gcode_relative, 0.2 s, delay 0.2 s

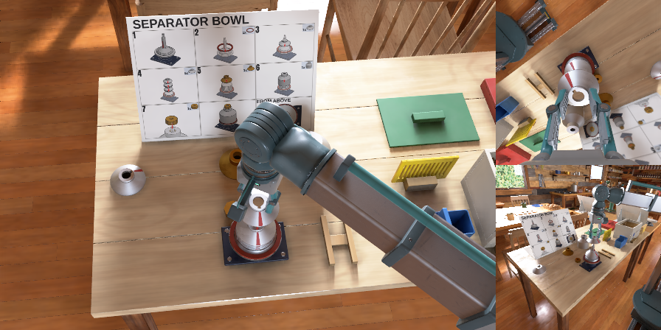R 558 -484 1013, 0 0 -100, 87 -49 0, 36. Camera 652 -24 1942, -8 -50 -86, -99 11 2

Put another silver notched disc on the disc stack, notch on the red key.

G91 G1 X0.6 Y0.0 Z-10.7 A0.0 B0.0 C0.0 S0.1
